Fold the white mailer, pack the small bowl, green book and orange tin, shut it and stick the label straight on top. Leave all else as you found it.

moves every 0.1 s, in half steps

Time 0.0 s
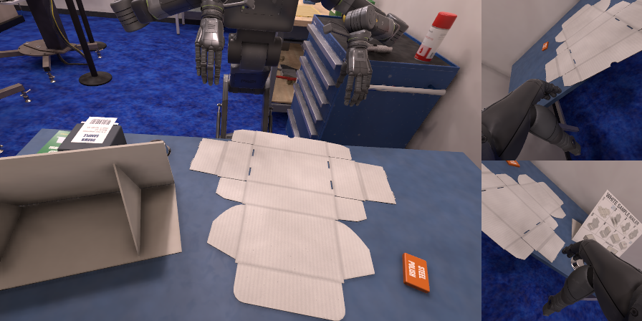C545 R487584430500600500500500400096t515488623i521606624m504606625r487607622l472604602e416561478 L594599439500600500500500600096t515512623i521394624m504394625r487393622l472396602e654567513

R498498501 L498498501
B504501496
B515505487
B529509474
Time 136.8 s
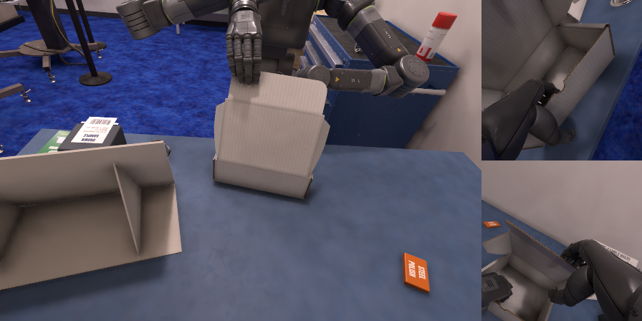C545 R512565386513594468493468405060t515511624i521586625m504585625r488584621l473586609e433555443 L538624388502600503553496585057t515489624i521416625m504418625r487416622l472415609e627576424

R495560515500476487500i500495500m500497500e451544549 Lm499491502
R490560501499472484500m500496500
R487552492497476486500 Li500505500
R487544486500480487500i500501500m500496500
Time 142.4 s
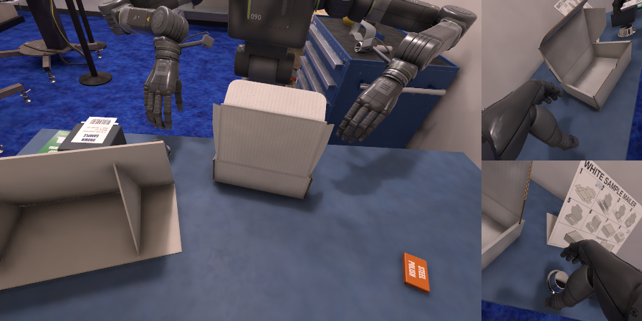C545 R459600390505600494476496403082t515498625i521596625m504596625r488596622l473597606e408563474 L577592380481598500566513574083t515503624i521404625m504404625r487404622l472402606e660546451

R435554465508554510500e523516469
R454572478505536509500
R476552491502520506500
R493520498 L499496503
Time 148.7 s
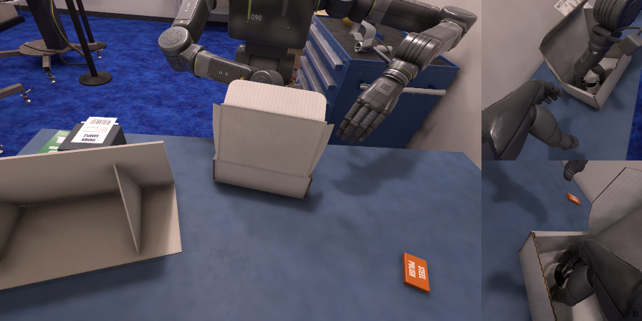C545 R539622373501600499554499416049t515513624i521576626m504579625r487571621l473574609e459573438 L577592380481598500566513574083t515503624i521404625m504404625r487404622l472402606e660546451

Rt500499500i500502500m500501500r500502500l500502500
Rt500498500i500502500m500502500r500503500l500503500
Rt500498500i500502500m500503500r500503500l500503500
Rt500494500i500507500m500506500r500508500l500508500
Rt500490500i500512500m500511500r500516500l500514500
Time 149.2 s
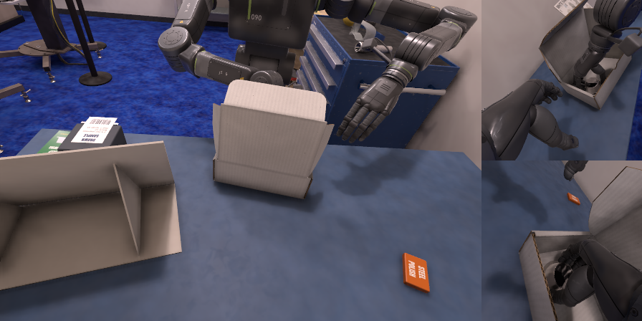C545 R539622373501600499554498416057t516510624i521581626m504583625r487576621l473579609e459573438 L577592380481598500566513574083t515503624i521404625m504404625r487404622l472402606e660546451

Rt500487500i500516500m500514500r500518500l500516498
Rt500488500i500514500m500513500r500518500l500513496
Rl499509496
hold
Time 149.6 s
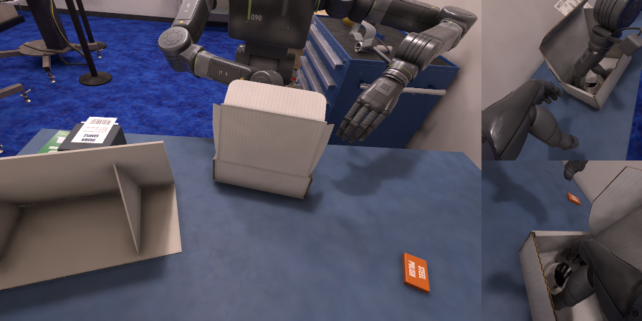C545 R539622373501600499554498416089t515495624i521599626m504599626r487598622l473595607e459573438 L577592380481598500566513574083t515503624i521404625m504404625r487404622l472402606e660546451

hold
hold
R498494501
R497478503
R497458503
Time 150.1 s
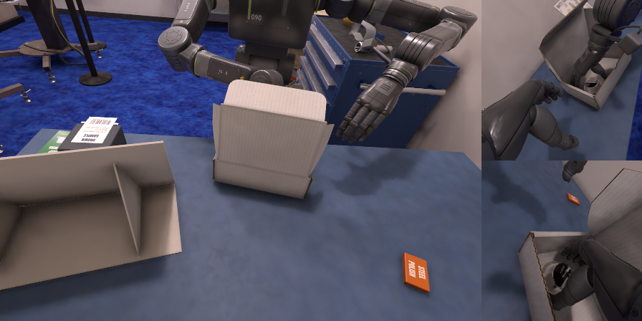C545 R539621373501600499554498416091t515494624i521600626m504600625r487599622l473597606e459572438 L577592380481598500566513574083t515503624i521404625m504404625r487404622l472402606e660546451

R498428507499500498500
R500408513
R503400527
R503412545500502500500e486460490
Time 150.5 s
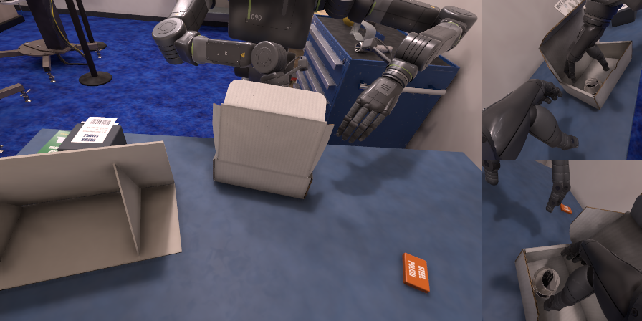C545 R539603375501600498554498416091t515494624i521600626m504600625r487599622l473597606e456566436 L577592380480598500566513574083t515503624i521404625m504404625r487404622l472402606e660546451

R499438577500508500500e476476498
R481464598501518502500
R437484581503538501500
R395494551502558499500
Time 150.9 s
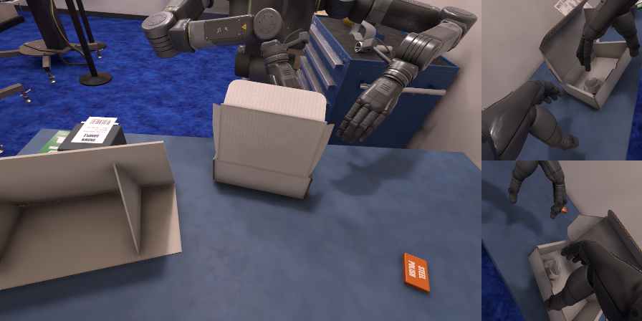C545 R534594392501600498541497409091t515494624i521600626m504600625r487599622l473597606e448563438 L578592380480598500566513574083t515503624i521404625m504404625r487404622l472402606e660546451

R375502535502568499500
R369504531503572501500
R369504531503572501500e441506538
R369504531501570502500e444502539
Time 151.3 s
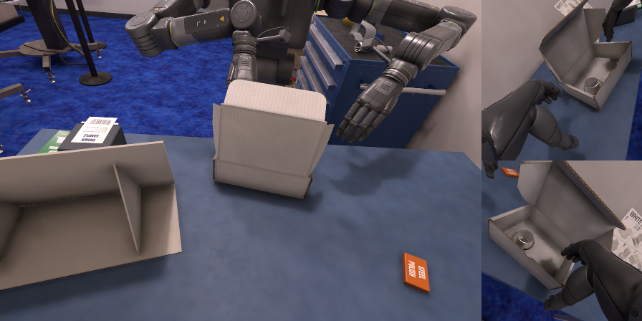C545 R507595399501600498491498400091t515494624i521600626m504600625r487599622l473597606e434566446 L577592380480598500566513574083t515503624i521404625m504404625r487404622l472402606e660546451

R369502526501570502500e442492539
R366502523503570501500e437462537
R366502517503568501500e432432534
R365504509501564502500e433418538
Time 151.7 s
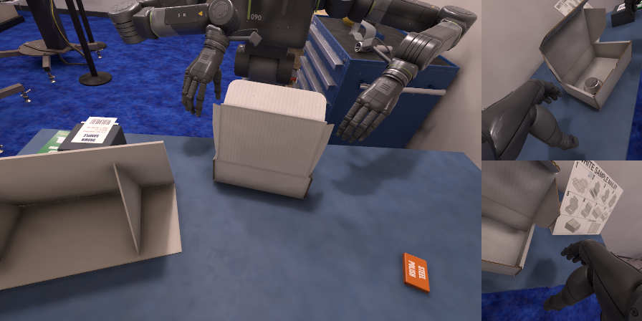C545 R480595404500600498445498416091t515494624i521600626m504600625r487599622l473597606e421559454 L577592380481598500566513574083t515503624i521404625m504404625r487404622l472402606e660546451

R364502499501554502500e436426548
R364500492500544500500e447452555
R366500485502538499500
R366500479500536500500
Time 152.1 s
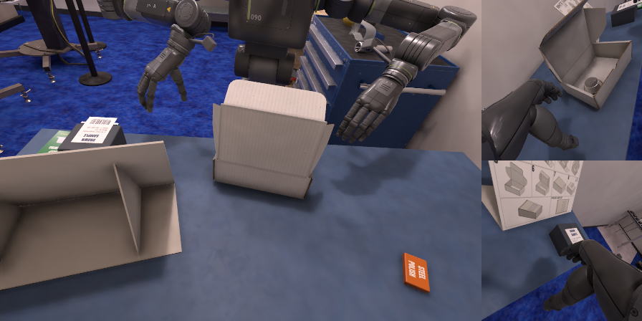C545 R455596403499600498422498438091t515494624i521600626m504600625r487599622l473597606e409549466 L577593380480598500566513574083t515503624i521404625m504404625r487404622l472402606e660546451

R366500475501536502500
R368502474501538502500
R368502474500538500500e486488522
R368500474498536501500
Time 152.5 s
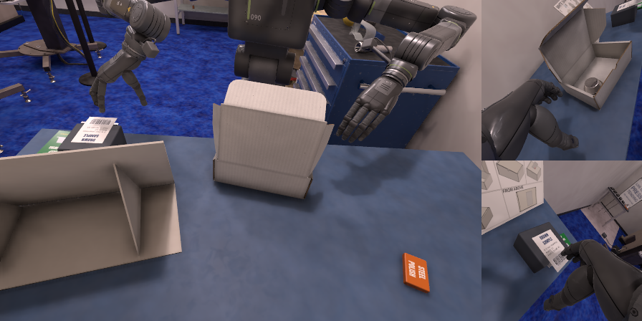C545 R423596396499600500406499465091t515494624i521600626m504600625r487599622l473597606e405547473 L577592380481598500566513574083t515503624i521404625m504404625r487404622l472402606e660546451

R368498474499536503500
R371500475499536503500
R373502475500536500500
R374506474498536501500
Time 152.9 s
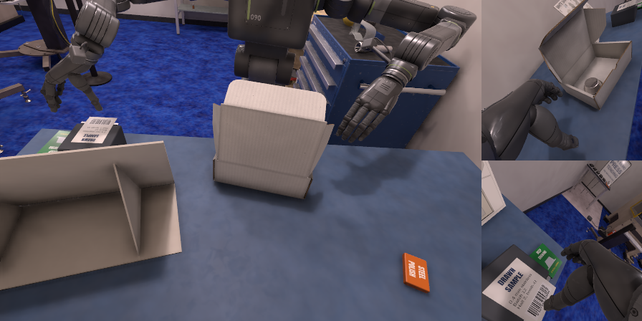C545 R395597391499600500400499491091t515494624i521600626m504600625r487599622l473597606e405547471 L577592380481598500566513574083t515503624i521404625m504404625r487404622l472402606e660546451

R395530479499530503500
R425550486499522503500
R461538492499512503500
R489512498
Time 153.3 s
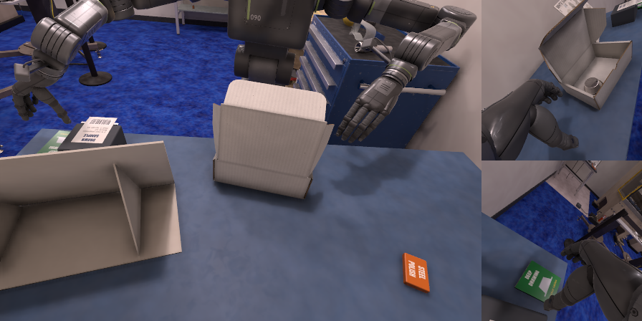C545 R378604388499600500400499508091t515494624i521600626m504600625r487599622l473597606e410550465 L577592380481598500566513574083t515503624i521404625m504404625r487404622l472402606e660546451

hold
R504498501
hold
hold
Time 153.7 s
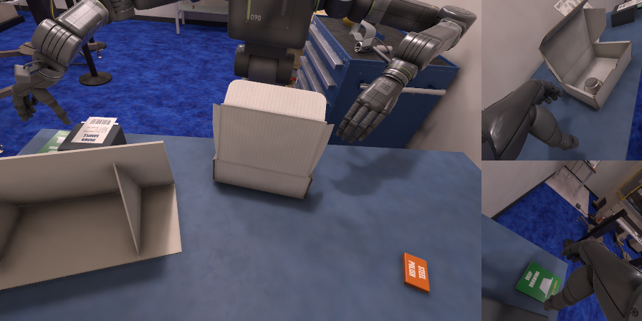C545 R378604388498600500400498508091t515494624i521600626m504600625r487599622l473597606e410550465 L577592380481598500566513574083t515503624i521404625m504404625r487404622l472402606e660546451

R502500499
hold
hold
R501498502
R502506499
